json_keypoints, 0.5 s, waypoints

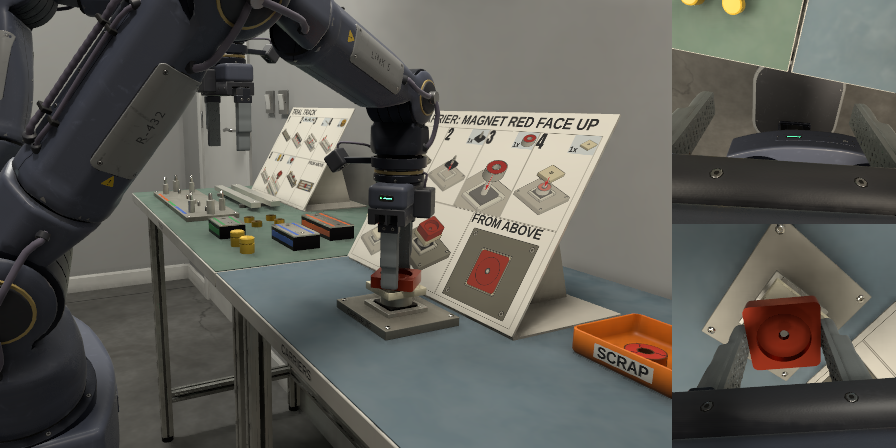R 503 -230 60, 1 0 -100, 81 59 1, 56. L 415 106 215, 0 0 -100, 0 -100 0, 110. Camera 36 -797 275, 54 82 -20, 84 -55 1
{"right": {"points": [502.5, -229.8, 180.5, 472.7, -252.0, 60.3, 533.7, -207.2, 60.7]}, "left": {"points": [415.4, 105.8, 335.3, 415.2, 41.0, 215.2, 415.1, 171.0, 215.4]}}

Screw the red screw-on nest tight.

{"right": {"points": [502.7, -229.6, 178.5, 471.4, -218.8, 58.6, 533.8, -239.3, 58.5]}, "left": {"points": [415.2, 105.8, 335.3, 415.1, 40.9, 215.3, 415.1, 170.9, 215.4]}}
